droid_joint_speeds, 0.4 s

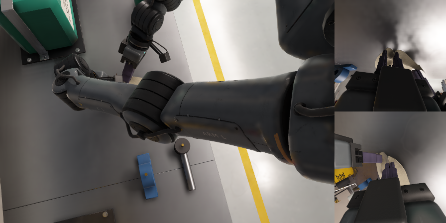R joints -11 11 -22 85 -29 -33 67, 356 -46 44, 33 50 -80, -21 -79 -58, 2. L joints 32 -11 -26 23 -37 -73 51, 396 28 18, -34 6 -94, -17 -99 0, 20. Torso joints 735. Base. Camera 228 302 875, -1 -28 -96, -100 -4 2

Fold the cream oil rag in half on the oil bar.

[0.00, 0.00, 0.00, 0.00, 0.00, 0.00, 0.00, 0.94, -0.01, -0.01, -0.02, 0.02, 0.00, 0.01, 0.02, 0.89, 0.000, 0.000, 0.000, 0.000]
